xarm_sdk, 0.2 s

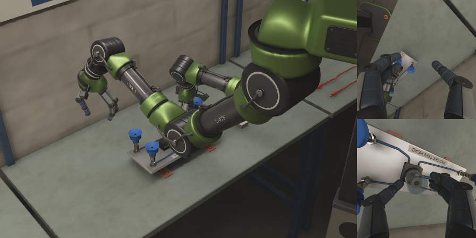R 566 -290 125, -3 27 -96, -6 96 27, 53, tips 0 -35 145, 12 35 146, -12 34 146. L 689 55 351, -7 -1 -100, 98 17 -7, 64, tips 0 41 145, 12 -40 146, -12 -40 146. Base. Camera -142 1070 1284, 38 -70 -60, -89 -46 -2
right.set_servo_cartesian([565.7, -290.0, 125.3, 164.2, -0.7, -176.1])
right.set_gripper_position(356)
right.move_thumb(0.0, -35.3, 145.0)
right.move_index(11.5, 34.9, 146.0)
right.move_middle(-11.5, 34.1, 146.2)
left.set_servo_cartesian([689.3, 54.8, 350.6, -176.0, 0.1, 100.1])
left.set_gripper_position(430)
left.move_thumb(0.0, 41.2, 145.4)
left.move_index(11.5, -39.7, 146.2)
left.move_middle(-11.5, -39.7, 146.3)
base.move(0.0, 0.0, 0.0)

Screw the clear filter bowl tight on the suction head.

right.set_servo_cartesian([567.8, -291.2, 124.5, 158.6, 0.2, -144.0])
right.set_gripper_position(359)
right.move_thumb(0.0, -36.0, 145.0)
right.move_index(11.5, 34.9, 147.0)
right.move_middle(-11.5, 34.4, 146.2)
left.set_servo_cartesian([689.8, 54.8, 350.4, -176.0, 0.0, 100.1])
left.set_gripper_position(433)
left.move_thumb(0.0, 41.3, 145.4)
left.move_index(11.5, -40.1, 146.2)
left.move_middle(-11.5, -39.8, 146.3)
base.move(0.0, 0.1, 0.0)
